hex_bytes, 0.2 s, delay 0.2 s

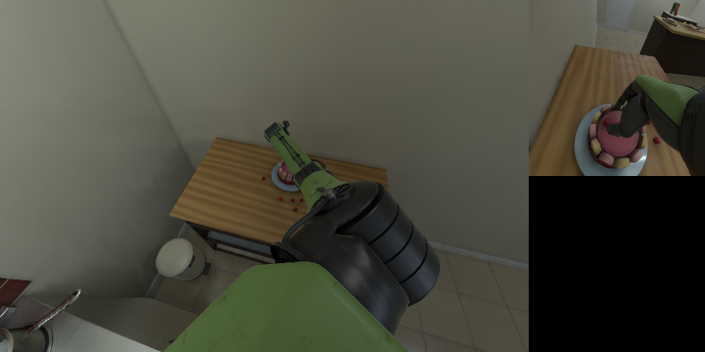R 158 674 566, 13 94 31, 79 9 -61, 21, tips 15 22 124, 15 72 126, 6 44 74, -10 41 66. Base. Camera 1689, 0 82 58, 100 0 0

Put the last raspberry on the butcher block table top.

8067FF805800803809C7D800800800800800800800800800800800800800800800
